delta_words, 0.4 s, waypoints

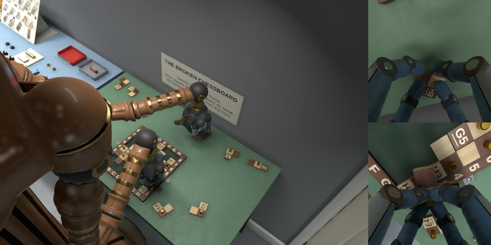R -108 1127 621, 1 100 0, 90 -1 -44, 7, tips 0 -13 178, 14 0 179, 0 14 178, -12 0 179. L 95 1133 893, 3 100 4, -98 2 20, 25, tips 0 23 179, 23 0 179, 0 -22 179, -23 0 178. Base. Camera 1202, 2 77 64, 100 -3 0

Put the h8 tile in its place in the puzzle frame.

R left 44 down 10 away 22 ccw 21 tipleft 1 close 7t500510494i482500489m500484490r517500491 L right 34 down 13 away 41 tipaway 1 ccw 5 tipright 1t500499499i501500499m500499500r500500500 B500500500
